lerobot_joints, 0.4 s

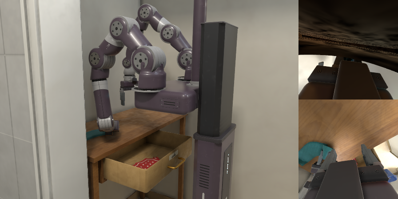R joints -11 38 0 125 -1 17 37, 388 -129 938, -1 -1 -100, -43 -90 1, 80. L joints 1 43 77 69 -54 -70 172, 394 27 821, 51 -75 -42, 83 56 0, 26. Torso joints 760. Base. Camera -426 956 1203, 52 -83 -18, -85 -53 0
{"right_j1.pos": -10.6, "right_j2.pos": 38.1, "right_j3.pos": 0.1, "right_j4.pos": 125.3, "right_j5.pos": -0.9, "right_j6.pos": 16.8, "right_j7.pos": 37.2, "right_grip.pos": 85, "left_j1.pos": 1.1, "left_j2.pos": 43.2, "left_j3.pos": 77.2, "left_j4.pos": 68.8, "left_j5.pos": -53.6, "left_j6.pos": -70.2, "left_j7.pos": 171.6, "left_grip.pos": 28, "t1.pos": 760.1, "forward.pos": 0.0, "left.pos": 0.0, "turn_left.pos": 0.0}

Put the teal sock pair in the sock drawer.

{"right_j1.pos": -10.6, "right_j2.pos": 38.1, "right_j3.pos": 0.1, "right_j4.pos": 125.3, "right_j5.pos": -1.0, "right_j6.pos": 16.9, "right_j7.pos": 37.2, "right_grip.pos": 85, "left_j1.pos": 2.4, "left_j2.pos": 43.6, "left_j3.pos": 75.6, "left_j4.pos": 68.4, "left_j5.pos": -55.5, "left_j6.pos": -68.5, "left_j7.pos": 173.4, "left_grip.pos": 9, "t1.pos": 759.9, "forward.pos": 0.0, "left.pos": 0.1, "turn_left.pos": 0.0}
